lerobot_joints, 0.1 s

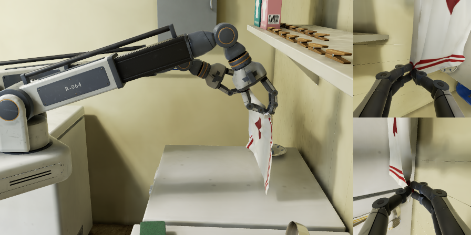R joints 41 108 180 0 -76 -3, 580 -629 288, 40 -34 -85, 67 -52 53, 0, tips 0 -9 146, 12 4 147, -12 4 147. L joints -36 96 270 -1 -30 -1, 784 -369 280, 74 -53 -41, -32 26 -91, 0, tips 0 6 146, 12 -7 148, -12 -6 147. Torso joints 653. Camera -296 -1256 575, 62 73 -28, 76 -65 -1
{"right_j1.pos": 40.9, "right_j2.pos": 107.9, "right_j3.pos": 180.4, "right_j4.pos": 0.0, "right_j5.pos": -76.1, "right_j6.pos": -2.7, "right_grip.pos": 0, "right_thumb_x.pos": 0.0, "right_thumb_y.pos": -8.8, "right_thumb_z.pos": 145.7, "right_index_x.pos": 11.5, "right_index_y.pos": 4.1, "right_index_z.pos": 147.3, "right_middle_x.pos": -11.5, "right_middle_y.pos": 4.4, "right_middle_z.pos": 146.8, "left_j1.pos": -36.3, "left_j2.pos": 95.8, "left_j3.pos": 270.0, "left_j4.pos": -0.7, "left_j5.pos": -30.1, "left_j6.pos": -0.9, "left_grip.pos": 0, "left_thumb_x.pos": 0.0, "left_thumb_y.pos": 5.7, "left_thumb_z.pos": 146.3, "left_index_x.pos": 11.5, "left_index_y.pos": -6.9, "left_index_z.pos": 147.7, "left_middle_x.pos": -11.5, "left_middle_y.pos": -6.3, "left_middle_z.pos": 147.2, "t1.pos": 652.5}

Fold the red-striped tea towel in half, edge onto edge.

{"right_j1.pos": 40.9, "right_j2.pos": 107.9, "right_j3.pos": 179.4, "right_j4.pos": 0.1, "right_j5.pos": -74.8, "right_j6.pos": -2.6, "right_grip.pos": 0, "right_thumb_x.pos": 0.0, "right_thumb_y.pos": -0.6, "right_thumb_z.pos": 142.2, "right_index_x.pos": 11.5, "right_index_y.pos": -3.9, "right_index_z.pos": 143.8, "right_middle_x.pos": -11.5, "right_middle_y.pos": -1.7, "right_middle_z.pos": 144.2, "left_j1.pos": -36.3, "left_j2.pos": 95.5, "left_j3.pos": 270.6, "left_j4.pos": -0.9, "left_j5.pos": -28.1, "left_j6.pos": -0.7, "left_grip.pos": 0, "left_thumb_x.pos": 0.0, "left_thumb_y.pos": -4.2, "left_thumb_z.pos": 141.9, "left_index_x.pos": 11.5, "left_index_y.pos": 1.7, "left_index_z.pos": 143.9, "left_middle_x.pos": -11.5, "left_middle_y.pos": 0.8, "left_middle_z.pos": 144.0, "t1.pos": 652.5}
